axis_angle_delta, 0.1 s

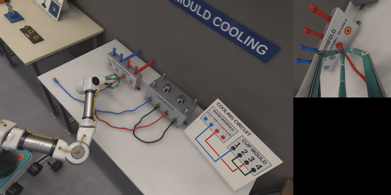R 763 -407 58, 87 -20 -44, -43 10 -90, 4, tips 0 -2 200, 7 8 200, -10 8 200. Base. Camera 63 -831 1030, 57 16 -81, 49 -85 18

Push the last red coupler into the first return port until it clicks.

position: -0.8 0.2 -0.4; rotation: -0.20 -0.98 0.00 0.3; gripper: 0.0; thumb: 0.0 0.8 -0.3; index: -1.2 -1.1 -0.4; middle: 1.4 -1.1 -0.5
base: 0.0 0.0 0.0
